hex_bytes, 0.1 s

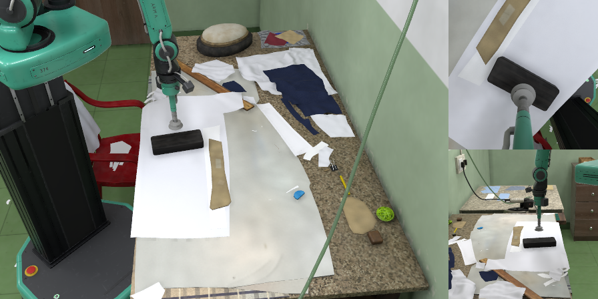R -166 862 1095, 1 100 1, -69 1 -73, 40. Camera 944, -1 66 75, 100 2 0

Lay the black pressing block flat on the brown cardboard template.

80A8038057F57F47FF000
